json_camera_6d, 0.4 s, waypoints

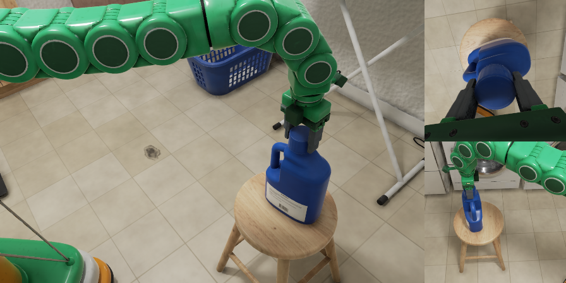R 208 -6 811, 9 70 71, 64 50 -58, 57. Camera 1309, -8 -69 -71
{"arm": {"position": [0.208, -0.006, 0.811], "rotation": [0.762, -0.508, 0.401, 0.640, 0.502, -0.581], "gripper": 0.057}}

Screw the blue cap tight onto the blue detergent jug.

{"arm": {"position": [0.207, -0.006, 0.812], "rotation": [0.762, -0.508, 0.401, 0.640, 0.502, -0.582], "gripper": 0.072}}
